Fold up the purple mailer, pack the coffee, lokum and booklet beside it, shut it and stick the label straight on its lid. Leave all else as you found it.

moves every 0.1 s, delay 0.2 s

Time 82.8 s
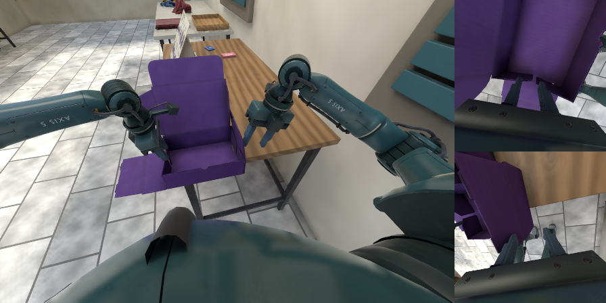C549 R517591337464593491590537522061e597568306 L449600337510598516530512405033e389538277 E486549

R482520501497500513500
R474516499498501507500
R471510498499501501500
R476505497500501496492
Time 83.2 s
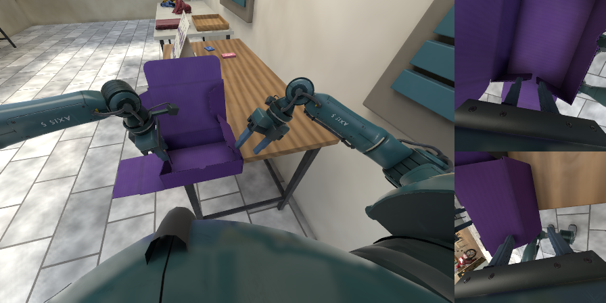C549 R510597337444582487579557521067e598575301 L449601337510598515530512405035e388538277 E486549

R486502500503501489500
R495504502504501483495
R499504504505500481500
R502506505505500480493
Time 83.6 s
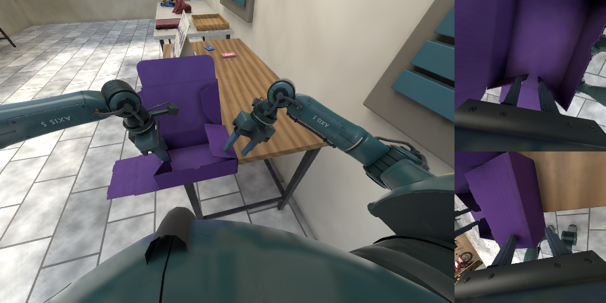C549 R504598336456589489586545522054e590574307 L449601337510598515530511405034e389538277 E486549

R503512504504501480500
R504518504504501481486
R506527504504501481500
R512538506504502480489e489497506
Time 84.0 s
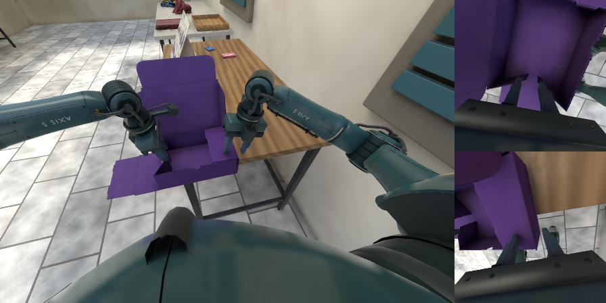C548 R503598337480598496594521525041e581570315 L449601337510598515530512405033e389539278 E486549

R516548508502503484500e497501501
R500503504498500502500e501504498 L500503504499500500500
R494488502497499507504
R496482499501499503500
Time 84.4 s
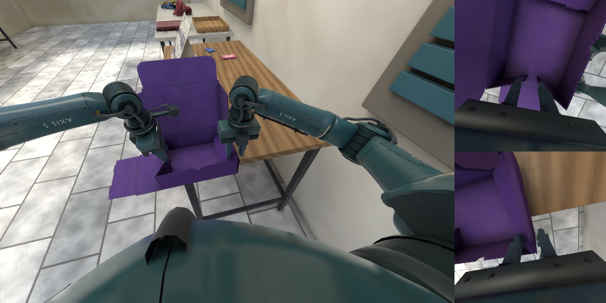C549 R503603337489599497596511526030e578569315 L449601337511598515530511405034e389538277 E486549

hold
hold
hold
hold
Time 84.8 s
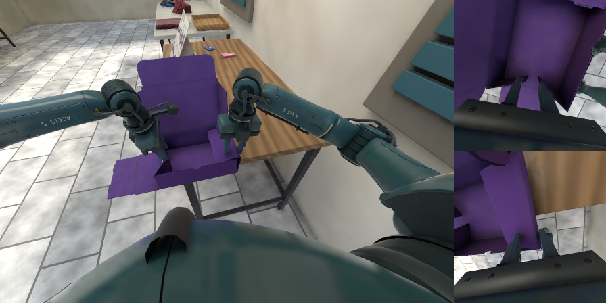C549 R502598337487599498595513527036e578569316 L449601337510598515530512405034e389538277 E486549

L500506499
R499501500500500501511 L500509499
R498501501498500506500
R497500501496500512521 L499508499
R498499501495501515500
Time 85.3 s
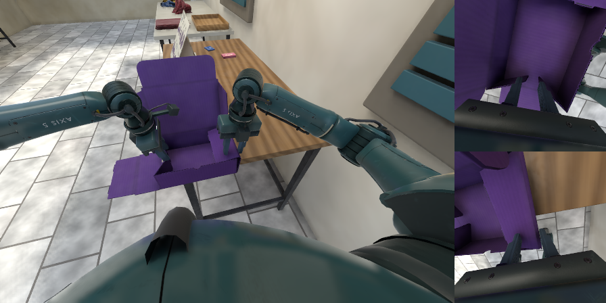C549 R502598337483599497595517527046e579569316 L449601337511598516530512405033e389539277 E486549

R497498501496501516514
R497498501496500515500
R497498501495500515513
R497498501495500515500
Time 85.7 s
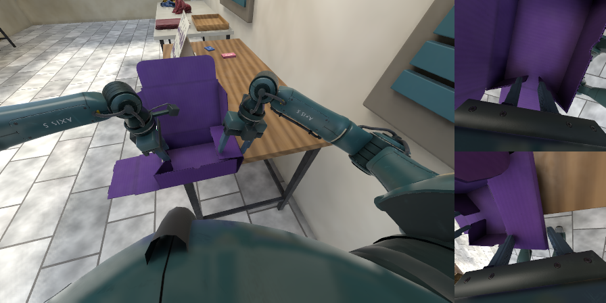C549 R501597337462592491589540524069e586572311 L450601337511598516530512405033e389539277 E486549

R497499501496500514500
R495500500497500509500
R493502499498500504500
R491503499499500502500
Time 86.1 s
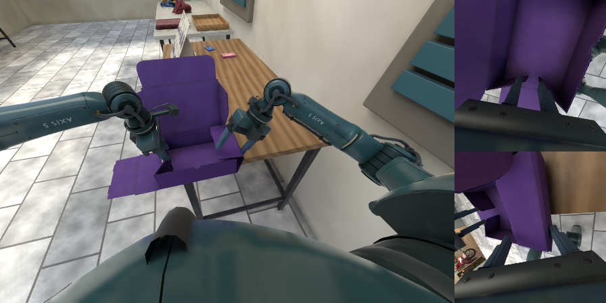C549 R500597337445582485580557521080e590575306 L449601337511598516530512405033e389539277 E486549

R492504499
R495502500
R497501500
hold
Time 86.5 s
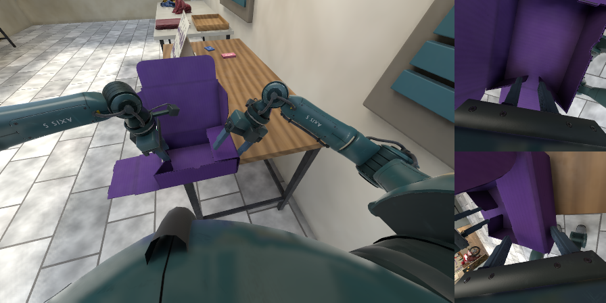C549 R498597337444581485579558521081e588576307 L449601337511598516530512405033e389539277 E486549

R498501500
R498501500500500500489
R499502501502500494500
R501503503504500487481
R501502504504500484500
R501503504504500483489
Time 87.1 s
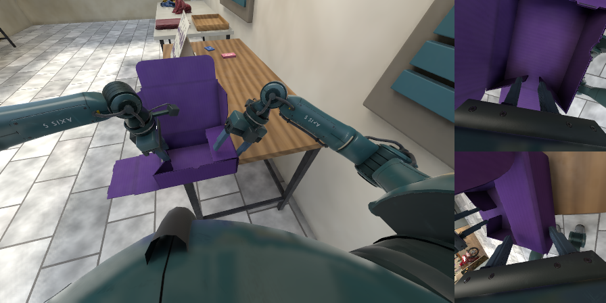C549 R498598337449585486582553521066e586575309 L449601337510598516530512405034e389539277 E486549

R501504504505500483500
R500506503505500484492
R502512503505500483500
R503518502504500483486
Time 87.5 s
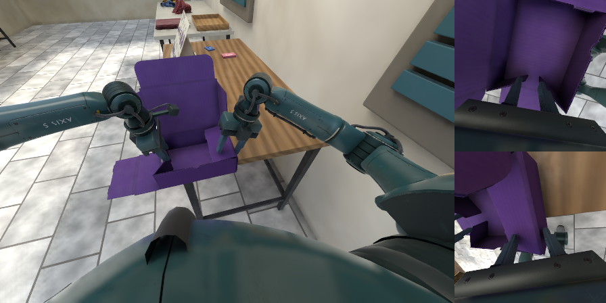C549 R498600338472596492593529524048e579571315 L449602337511598516530512405033e389539277 E486549

R504520502504501485500
R505521501503500488493e491493506
R505523501502500492500
R505521502501500496484
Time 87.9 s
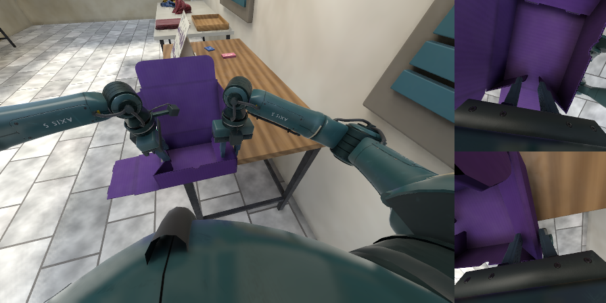C549 R500606339495600499597505525031e572568318 L449602337511598516530512405033e389539278 E486549

R504512502
R504502502500500500477
R505500502500501500500
R504499502
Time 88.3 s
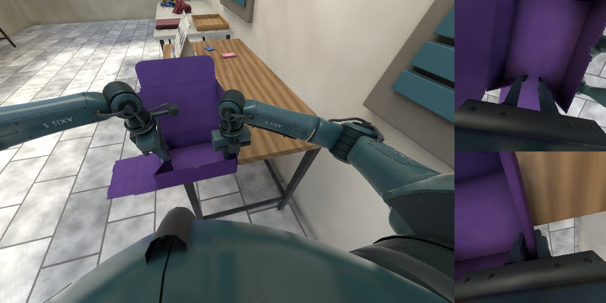C549 R501612339500600500597500526018e573569318 L449602337511598516530512405033e389539278 E486549

R503498502
hold
hold
hold
R501501501 L498492496500502501503
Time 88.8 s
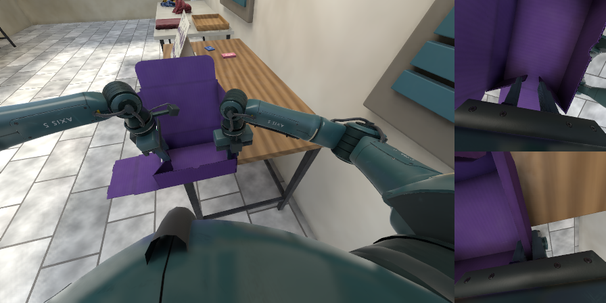C549 R502612339500600500597500525009e574569318 L450602337511598515530512405033e389539277 E486549

R500503500 L497480492501504501497
L491482490503510500500
R499503500 L485492491505515499497
L482499490506518498500
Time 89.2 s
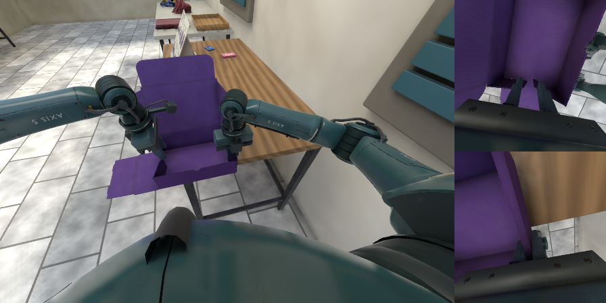C549 R502612340500600500597500525009e574569318 L448596335511598517523514404030e386536274 E486549

L482501490506519498497
L482501490506519499500
L482501490506518499497
L482502490506518499500
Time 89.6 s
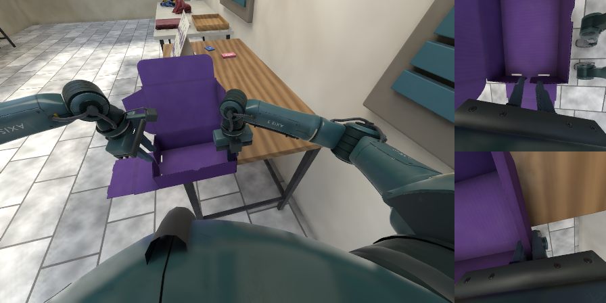C549 R502612340500600500597500525009e574569318 L440596330519596521496522403024e378538264 E486549

L481503490506518498497
L480504490506518498500
L481505489506518499496
L481507488506518499500
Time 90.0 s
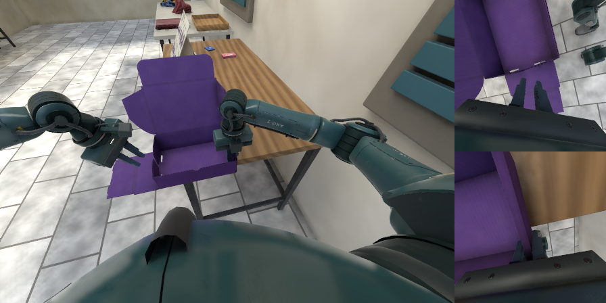C549 R502612340500600500597500525009e574569318 L432597326527593524471532410018e371540252 E486549

L480508487506518499500
L479508487506518499500
L479509486506519499495
L479510486506519499500
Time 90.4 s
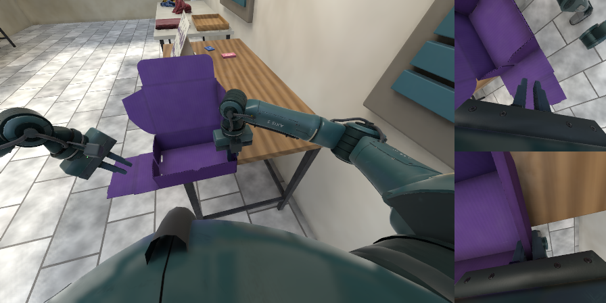C549 R502612340500600500597500525009e574569318 L424599320535590524449540424014e368542241 E486549

L479510486505518499500
L480508486505518499500
L480508486506518499500
L480510486506519499500
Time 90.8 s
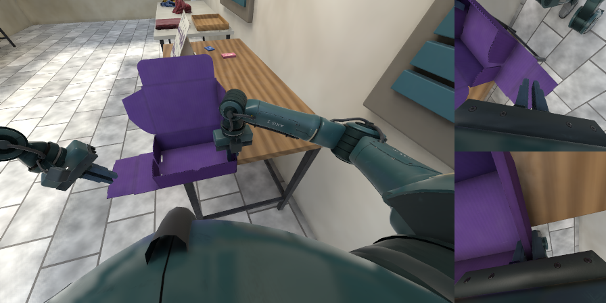C549 R502612340500600500597500525009e574569318 L415603313543588521432547444009e366543232 E486549

L480513486506518499492
L481520486506517499500
L484528488505515499500
L491533494503509499500e501505505
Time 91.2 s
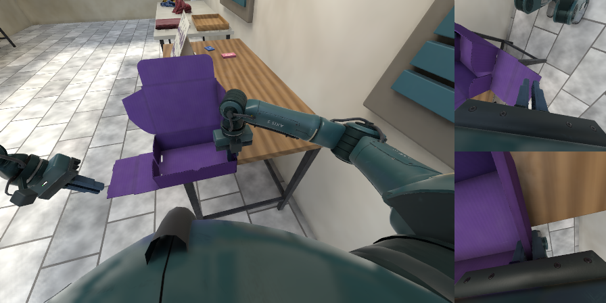C549 R502612340500600500597500525009e574569318 L407609307550585517421552468000e365544226 E486549

L499533500501504500500
L508523505
L514511505
L512489504
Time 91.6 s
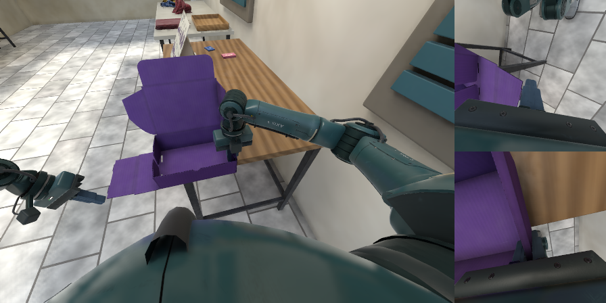C549 R502612340500600500597500525009e574569318 L406622306552584515419554477000e366547229 E486549

L507471502500499501500
L509461504500500502500
L514460507499500504514
L518461510498500505509
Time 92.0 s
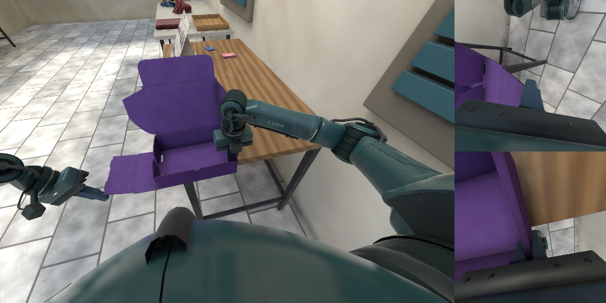C549 R502612340500600500597500525009e574569318 L410612307550585515418552476000e366545229 E486549

L522463511498500506517
L528466512498500508500
L532472513497500509518e506489533
L536480515497500509500e511489542
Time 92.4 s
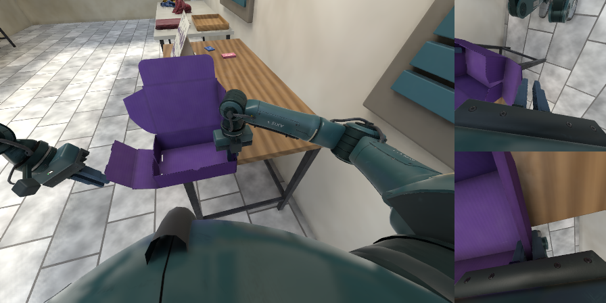C549 R502612340500600500597500524009e574569318 L418597311541590513413543475019e366541236 E486549

L538488516497500509513e514492544
R499503499 L540495516498500508500e517494544
L536499515498500508500e518494541
L522501509
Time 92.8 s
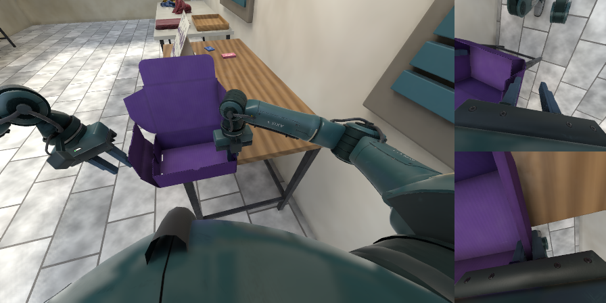C549 R502612340500600500597500524009e574569318 L434591318529595509408530474040e372537253 E486549

hold
hold
hold
hold
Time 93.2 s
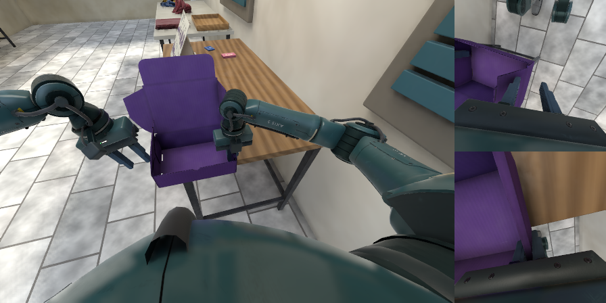C549 R502612340500600500597500524009e574569318 L439591320525596507407526473040e375536260 E486549

L499508502502501492516
L498517504504501485531
L498521505505501481500
L502520506505501482516
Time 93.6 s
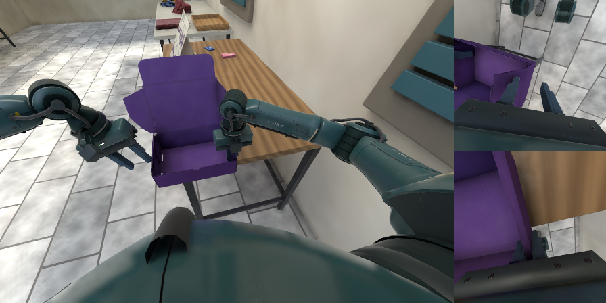C549 R502612340500600500597500524009e574569318 L439594321536593510411537475052e373540256 E486549

L512516509504501486500
L522511511502500492497
L526505511500500498500
L523502508499500503494
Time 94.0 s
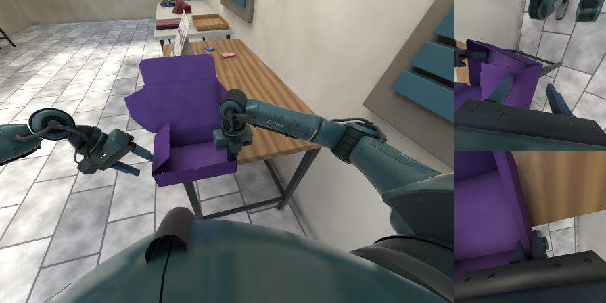C549 R502612340500600500597500524009e574569318 L443599324555582514420557479065e373547253 E486549

L513502505498500511500
L503502503497499517494
L499502503496499519500e514482525
L498504504495500519493
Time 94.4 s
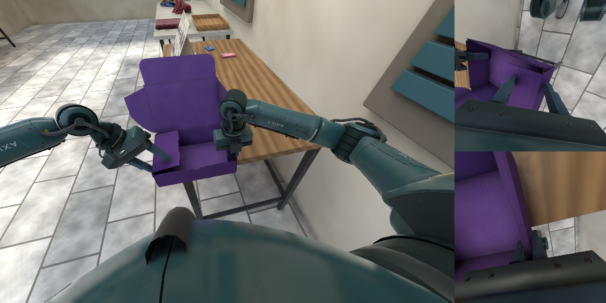C549 R502612340500600500597500524009e574569318 L449600326543589512414545477054e377545262 E486549

L498510503495500519500
L498516502496500519485
L495521500496500518500
L495525499496500515489
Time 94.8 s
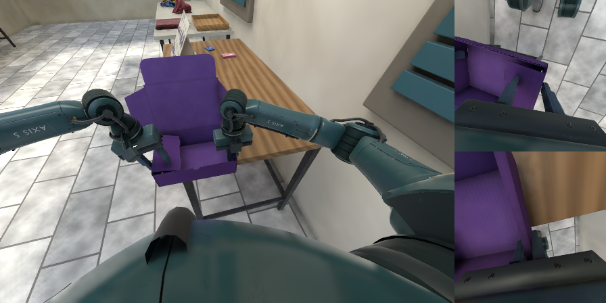C549 R502612340500600500597500523009e574569318 L448603327516599505405517475041e384539273 E486549

L495528499497500509500
L495527498498500505484
L495517499
L495505498500500500490
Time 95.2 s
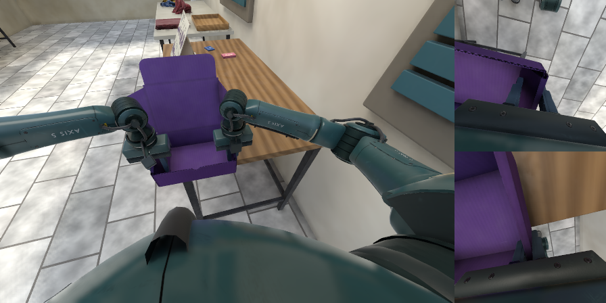C549 R502612340500600500597500524009e574569318 L446612326500600501403500475025e390541278 E486549

L494503498499499500490
L494502498499499501490
L495502498499499501490
L496502499499499502490
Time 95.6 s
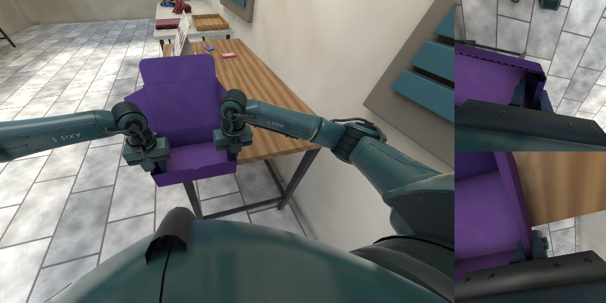C549 R502612340500600500597500524009e574569318 L445612326502600502403502475019e388541277 E486549

L497502499499500502491
L497502500499500501491
L499503500499499501493
L499503500499499501494
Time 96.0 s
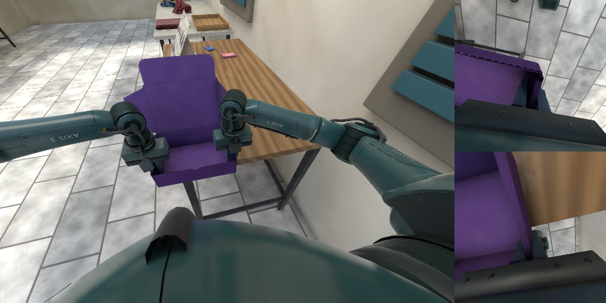C549 R502612340500600500597500524009e574569318 L444612326501600501403501475013e388541277 E486549

L500502500500500500495
L500502500500500500495
L501502500500500500495
hold
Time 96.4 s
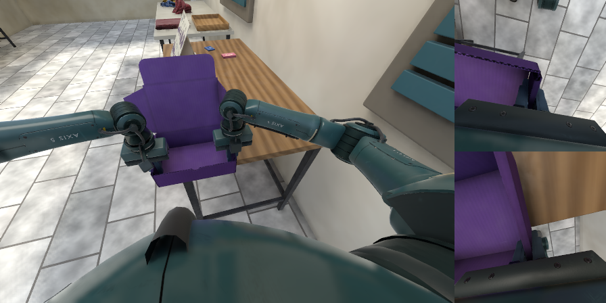C549 R502612340500600500597500524009e574569318 L444612326500600501403500475009e388541277 E486549

hold
R501501500 L501500500
R501496500e500494500 L501495500e501492501
R500487500e500486500 L501487500e501484501
R500478499e499479501 L500478501e500479500
R500474499e499478501 L500474501e499478499
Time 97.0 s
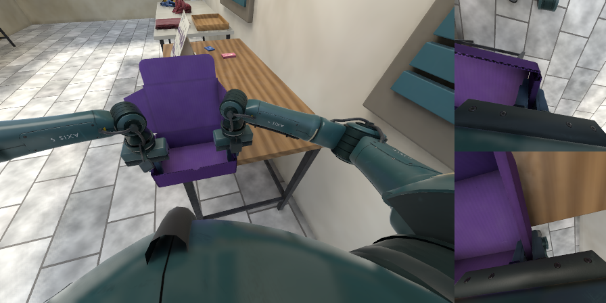C549 R502612339500600500597500524009e574569317 L444612325500600501403500475009e388540277 E486549

R500477500e499478501 L500476501e500479500
R500480500e499480500 L500480500500499500500e500480500
R500480499e499479500 L500480500e500480500
R500479499e499479500 L500479500e500479500
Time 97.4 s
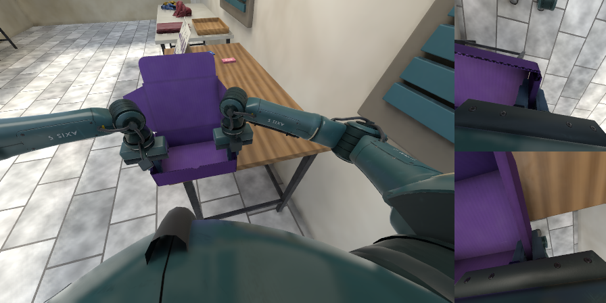C549 R502611339500600500597500524009e574568318 L444611325500600501403500475009e388540277 E486549

R500479500e500478500 L500478501e500478500
R500479500e500478500 L500479501e500478500
R500479499e500478500 L500479501e500478500
R500483499e500480499 L500483500e500481500
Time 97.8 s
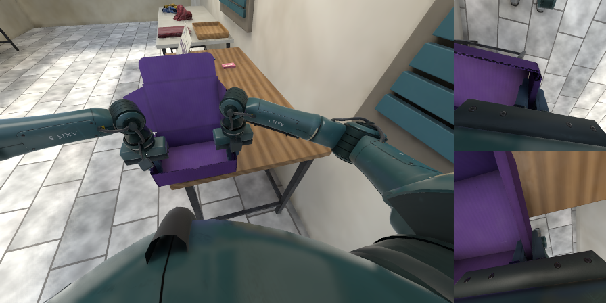C549 R502611339500600500597500524009e574568318 L444611325500600501403500475009e388540277 E486549

R500490499e500486499 L500489500e501486500
hold
R500500500
hold
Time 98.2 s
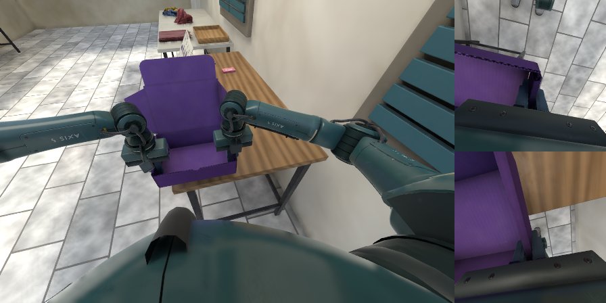C549 R502613339500600500597500524009e574569317 L444613325500600501403500475009e388541277 E486549

hold
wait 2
B500502499
B501504497
B503507496
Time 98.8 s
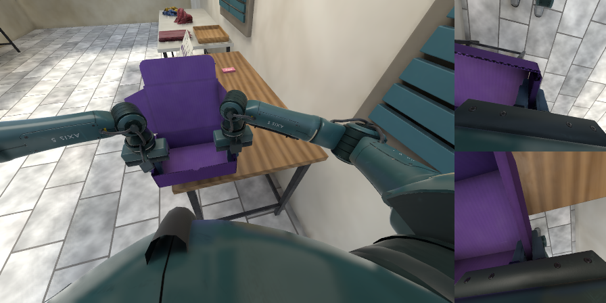C549 R502613339500600500597500524009e574569317 L444613325500600501403500475009e388541277 E486549

B504509495
B505512493
B505514491
B506516489
